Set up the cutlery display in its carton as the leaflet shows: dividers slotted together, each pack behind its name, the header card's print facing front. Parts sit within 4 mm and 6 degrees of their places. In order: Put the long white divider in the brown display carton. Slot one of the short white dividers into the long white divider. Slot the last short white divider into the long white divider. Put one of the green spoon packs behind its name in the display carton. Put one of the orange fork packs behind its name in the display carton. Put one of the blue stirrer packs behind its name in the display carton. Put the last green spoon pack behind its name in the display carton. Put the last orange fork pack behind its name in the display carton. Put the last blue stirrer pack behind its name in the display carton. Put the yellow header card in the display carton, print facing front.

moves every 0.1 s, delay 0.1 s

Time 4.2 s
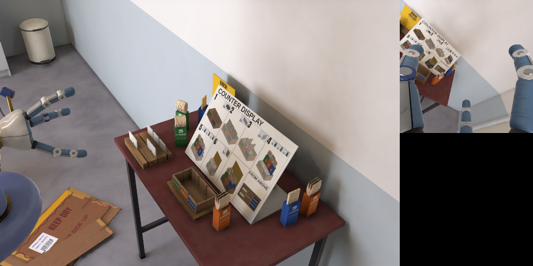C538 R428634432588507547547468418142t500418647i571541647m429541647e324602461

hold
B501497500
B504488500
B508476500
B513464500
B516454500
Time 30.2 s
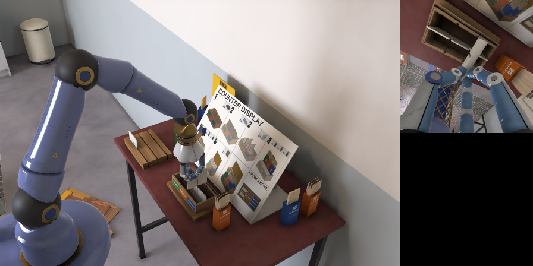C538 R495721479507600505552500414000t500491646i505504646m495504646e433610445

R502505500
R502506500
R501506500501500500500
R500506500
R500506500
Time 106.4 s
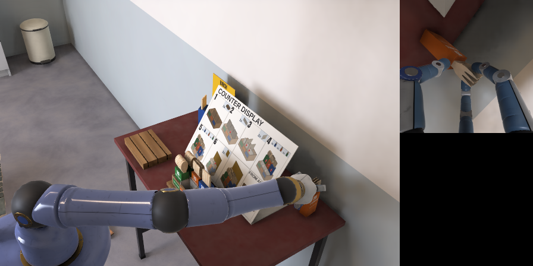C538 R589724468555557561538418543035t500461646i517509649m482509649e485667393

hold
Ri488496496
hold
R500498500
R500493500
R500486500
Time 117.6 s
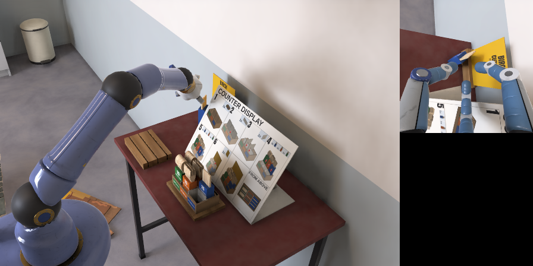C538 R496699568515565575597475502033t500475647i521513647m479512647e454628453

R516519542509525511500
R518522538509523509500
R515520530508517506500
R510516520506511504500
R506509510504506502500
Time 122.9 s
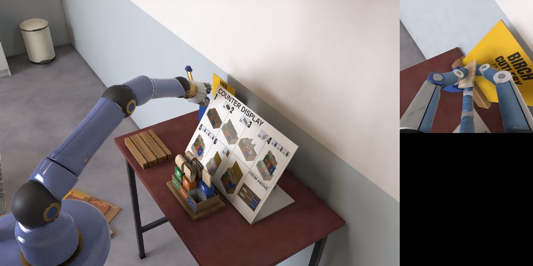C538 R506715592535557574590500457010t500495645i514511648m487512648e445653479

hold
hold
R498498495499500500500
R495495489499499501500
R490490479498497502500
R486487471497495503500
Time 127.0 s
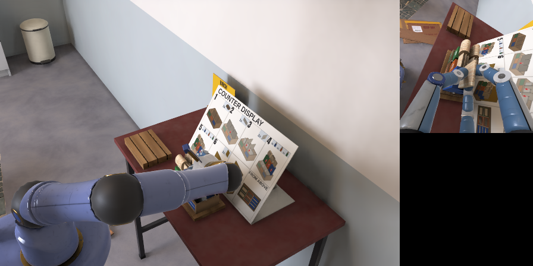C538 R499706471469557576592496540010t500495645i514511648m487512648e464636373

R501508501
R501507502
R501506505
R501507505
R500507502
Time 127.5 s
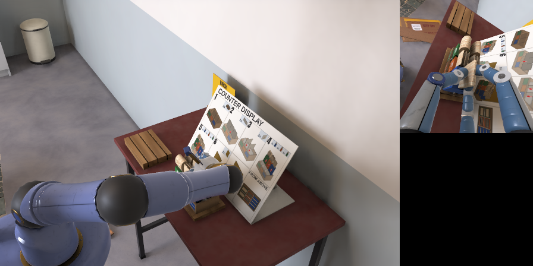C538 R500710473470558576592496540010t500495645i514511648m487512648e466638374

R500505500
hold
hold
hold
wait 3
R500509499
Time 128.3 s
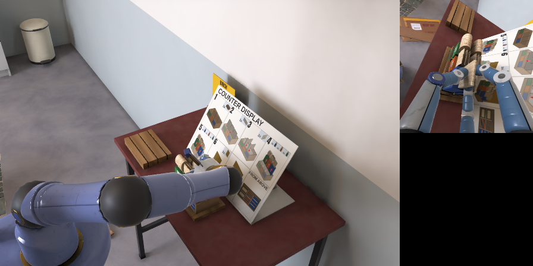C538 R500712474470558576592496540010t500495645i514511648m487512648e467639375

R500519499
R500525499
R500523500
R500517500
R500509500
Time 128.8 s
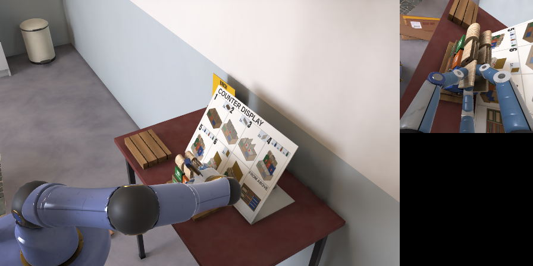C538 R500722473470558576592496540010t500495645i514511648m487512648e470644374

hold
R500501500
hold
hold
Rt500503497i504498498m495496498
Rt500491499i509499499m489496499
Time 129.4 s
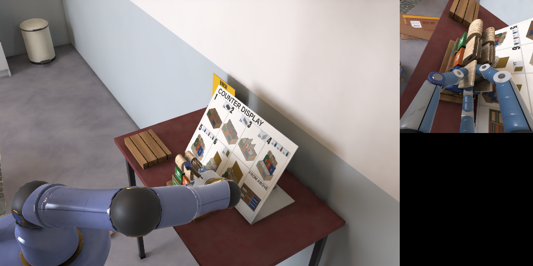C538 R500723473470558576592496540010t500495645i514511648m487512648e471646374

Rt500491498i511497498m487493498
Rt500491498i511496498m487492498
Rt500488499i501499500m493493498
Rt500490501i495501501m502496499
R499500499t500498503i493502501m509500501
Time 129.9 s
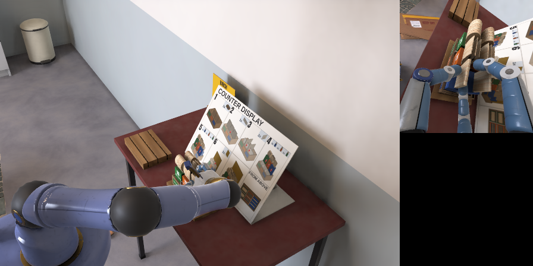C538 R500723473470558576592496540031t500480643i524508646m476506645e471646375

Rt500505502i494501500m513505501
Rt500507501m514508501
Rt500505500m513507500
Rt500502500m501500500
Rt500500501m494496500
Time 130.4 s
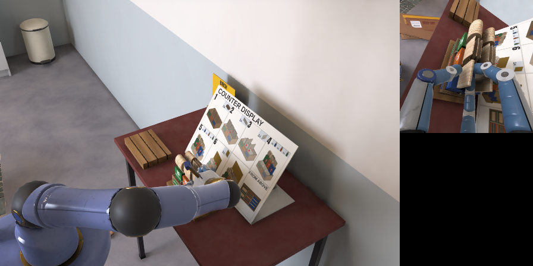C538 R500723473470558576592496540019t500484646i517509646m491514647e471645374

Rt500499501m492495500
R501498500
R502493501m497499500
R502484501
R501473501
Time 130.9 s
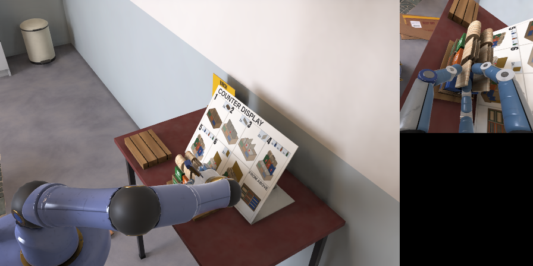C538 R500722473470558576592496540020t500483647i517509646m484510647e471645375

R500464500
R500459500
R500457500e486480500
R500457500
R500457500
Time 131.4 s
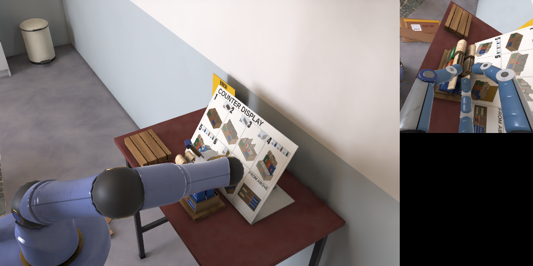C538 R501702473470558576592496539020t500483647i517509646m483509647e464634375

R500456501
R500457500
R500459500
R499464500
R499475500
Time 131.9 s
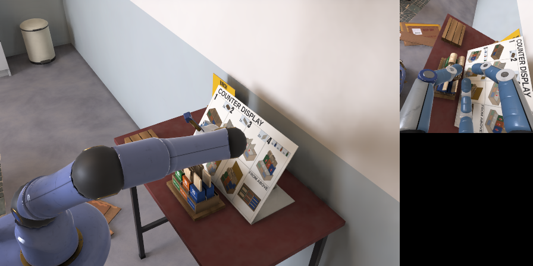C538 R501680473470559575592496539020t500483647i517509646m483509647e457624378

R499485499
hold
R500498500
hold
hold
B501501500
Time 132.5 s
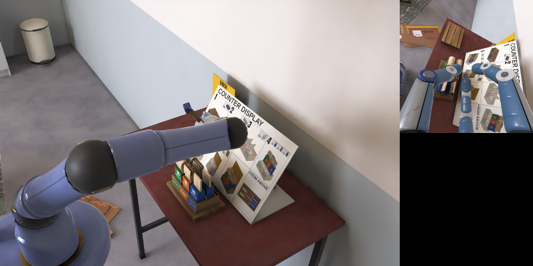C538 R500674473470558576592496540020t500483647i517509646m483509647e454622379

B506506500
B514515500
B523525500
B530534500
B536540501
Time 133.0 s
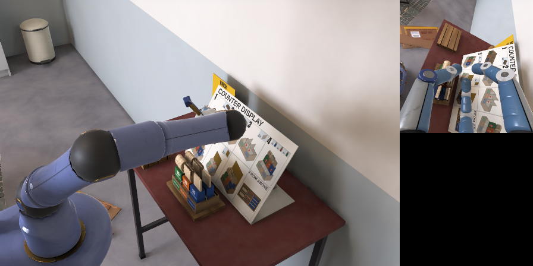C538 R500674481470558576592496540020t500483647i517509646m483509647e454622387

B541545501
B544548500
B544549500
B543548501
B541545501
